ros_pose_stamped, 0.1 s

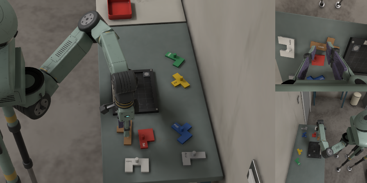R 552 -143 953, 0 0 -100, -3 100 0, 32. Base. Camera 426 -1115 2262, 11 65 -75, 98 -17 0
pose: {position: {x: 0.5516, y: -0.1434, z: 0.9529}, orientation: {x: -0.017, y: 1.000, z: 0.000, w: 0.001}}
gripper: {position: 0.0318}
base: {forward: 0.0000, left: 0.0000, turn_left: 0.000}

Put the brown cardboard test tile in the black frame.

pose: {position: {x: 0.5533, y: -0.1396, z: 0.9539}, orientation: {x: -0.017, y: 1.000, z: 0.000, w: 0.001}}
base: {forward: -0.0002, left: -0.0001, turn_left: 0.000}
